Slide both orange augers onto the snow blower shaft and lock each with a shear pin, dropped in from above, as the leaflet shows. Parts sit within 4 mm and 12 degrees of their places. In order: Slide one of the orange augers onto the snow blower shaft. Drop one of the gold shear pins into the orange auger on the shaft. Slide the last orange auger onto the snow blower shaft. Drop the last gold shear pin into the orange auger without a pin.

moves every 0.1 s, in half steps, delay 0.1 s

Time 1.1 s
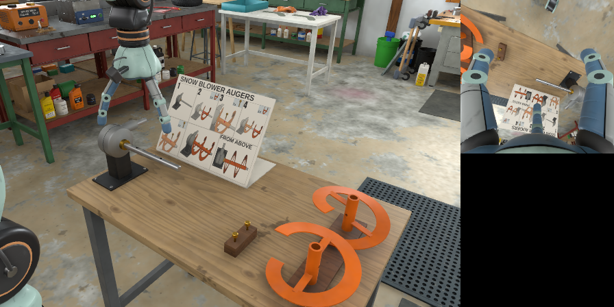C530 R459578426500600500427500569142t500418647i571541647m429541647e421504349

hold
B503497500
B509491500
B518483500
B525476499
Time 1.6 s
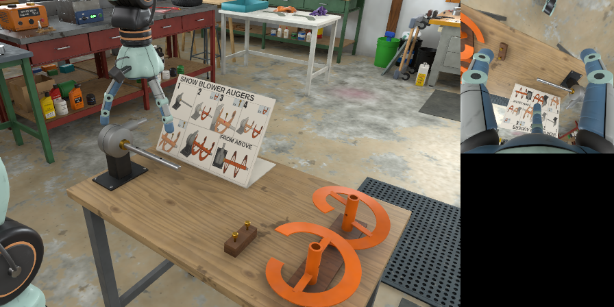C530 R461578426500600500427500569142t500418647i571541647m429541647e424504349

B530471499
B531470499
B528474500
B522479500
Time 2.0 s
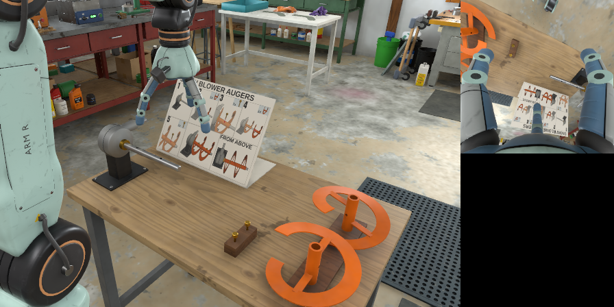C530 R482579427499600500428500569142t500418647i571541647m429541647e445504350

B513487500
B505495500
hold
hold
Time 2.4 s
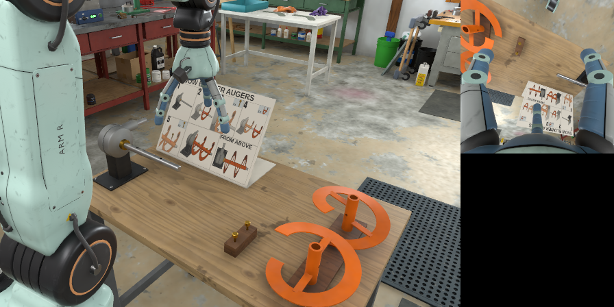C530 R487578428500600500428500569142t500418647i571541647m429541647e450504350

hold
hold
hold
hold
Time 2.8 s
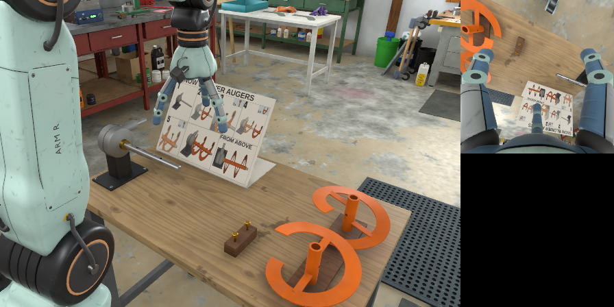C530 R487578428500600500428500569142t500418647i571541647m429541647e449504350

R508506497500504500500t500507500i494497500m506497500
R519514491500512500500t500512500i490494500m510494500
R534524484500520500500t500511500i490494500m510494500
R545534478500528500500t500509499i491495499m509495499
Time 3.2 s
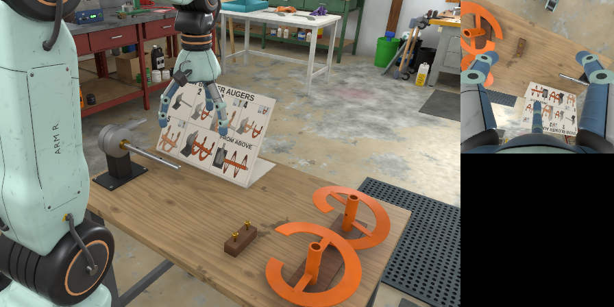C530 R489580426500600500432500573129t500428647i563536647m437536647e449504351

R554542474500534500500t500506500i491495500m509495500
R556544474500536498500t500505500i490495500m510495500
R558544474500536498500t500505500i490494500m510494500
R556542474500536498500t500507500i490494500m510494500
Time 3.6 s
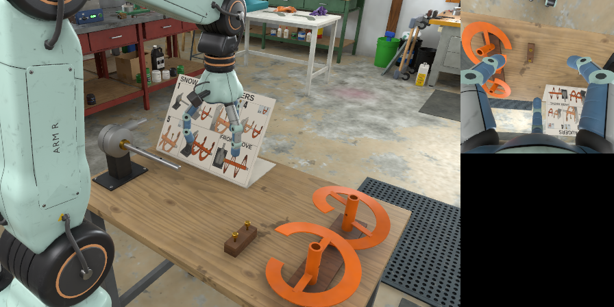C530 R503591420499600500455500589103t500437647i550529647m450529647e451504355

R558544472500536500500t500508500i490494500m510494500
R558546472500536500500t500508500i490494500m510494500
R556544474500536498500t500508500i490494500m510494500
R556544474500536498500t500509500i490494500m510494500
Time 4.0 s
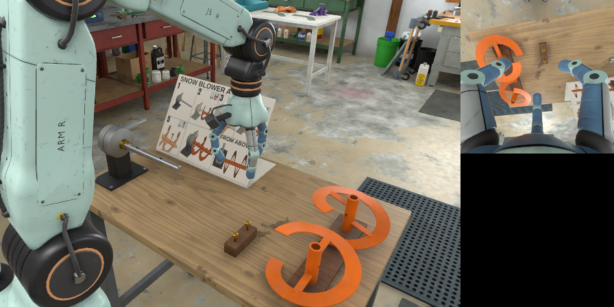C530 R514599415499600500478499597081t500446647i539523647m461523647e454505358

R558544472500536498500t500509500i490494500m510494500
R558544472500536498500t500511500i495497500m505497500
R556544474500536498500t500512500i496498500m504498500
R556544474498536498500t500512500
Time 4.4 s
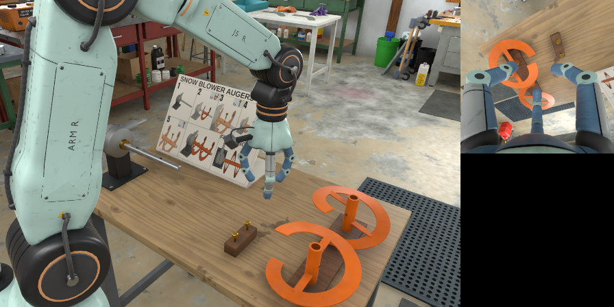C530 R528610408499600501509499600056t500460647i529517647m471517647e464508364

R558544474498536498500t500506498i489494497m511494497
R558544474500536498500t500504500i499499500m501499500
R556544472500534498500
R556544472500536500500
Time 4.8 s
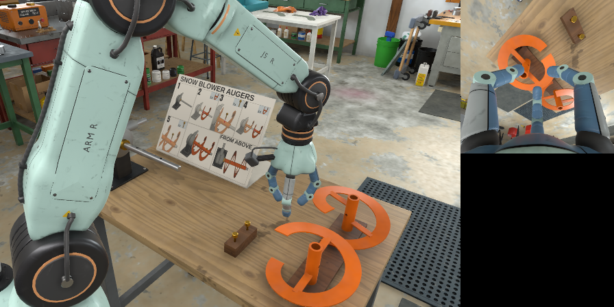C530 R539619403500600500532500595044t500467646i525514646m475514646e472511368

R554544474500534500500
R551546477500532498500i501501500m499501500
R539546481500524498500
R526546487500518498500
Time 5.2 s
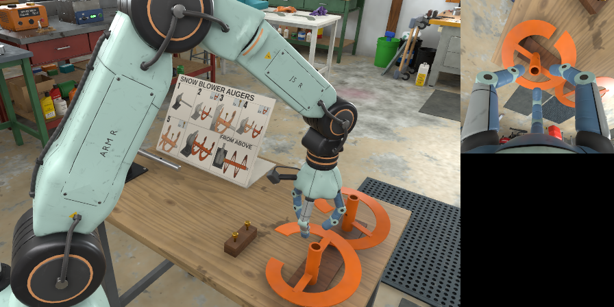C530 R550628397499600500554500584047t500468647i527516647m473516647e483516370

R515538493500510498500
R508528497500504498500
hold
hold
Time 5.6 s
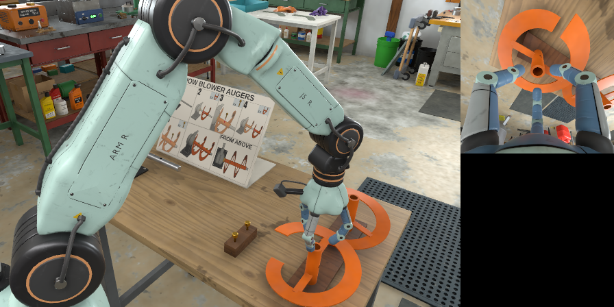C530 R553636396500600500560500580048t500468647i528516647m472516647e489520372

R498500500
hold
hold
hold
R500518500
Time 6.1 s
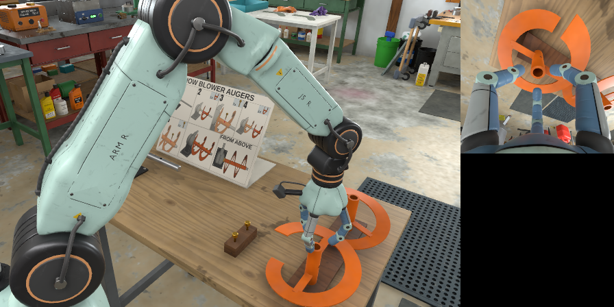C530 R553636396500600500560500580048t500468647i528516647m472516647e488520372

R498536502500502502500
R498550502
R500556502
R498556500
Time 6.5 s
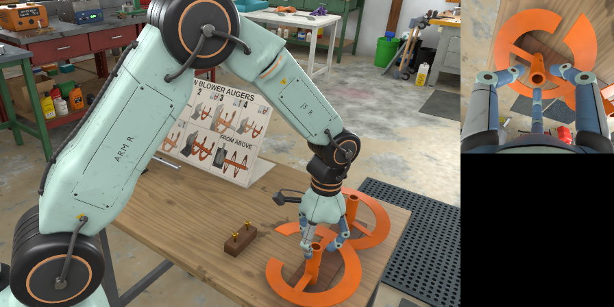C530 R553642396499600500560501580048t500468647i528516647m472516647e492523373

R498550500
R500534500
R500520500
hold
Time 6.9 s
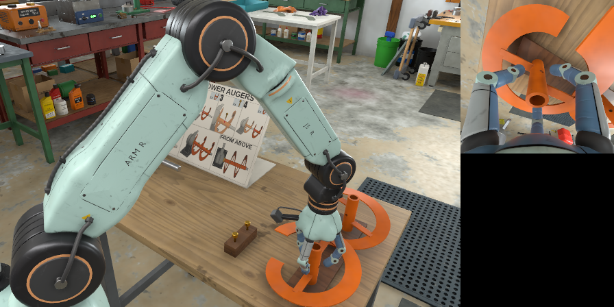C530 R553653396499600500560501580048t500468647i528516647m472516647e497528376

hold
R500500500
Rt500512500i489494500m511494500
hold
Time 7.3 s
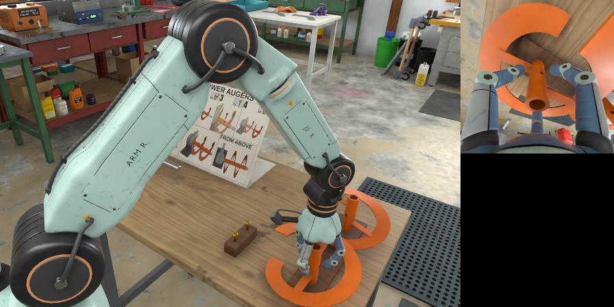C530 R553654396499600500560500580043t500471647i526515647m474515647e497528376

Rt500506500i495497500m505497500
Rt500508496i490494495m511494495
Rt500515492i481489489m521488488
Rt500521488i474485482m528484481
